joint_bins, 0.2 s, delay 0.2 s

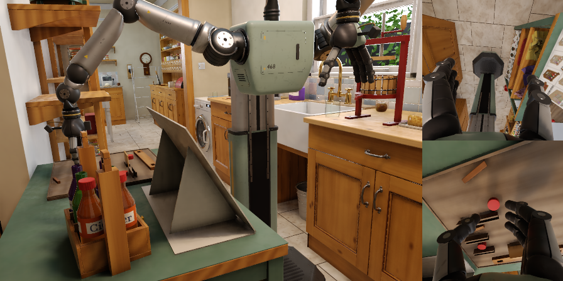R joints 25 123 -108 86 -11 34 -97, -13 -774 928, 1 1 -100, -99 17 -1, 46, tips 0 -32 145, 23 31 147, 0 31 147, -23 30 147. L joints 128 3 -105 90 -77 38 -94, 483 -42 1176, 0 0 -100, 0 -100 0, 126, tips 0 76 145, 23 -74 147, 0 -74 147, -23 -74 147. Torso joints 780. Base. Camera 1169 -717 1227, -91 35 -23, 37 93 -5

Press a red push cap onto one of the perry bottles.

128 128 128 128 128 128 127 93 128 128 128 128 128 128 128 128 128 128 128 128 128 128 128 128 128 128 128 255 128 128 128 128 128 128 128 128 128 128 128 128 128 128 128 128
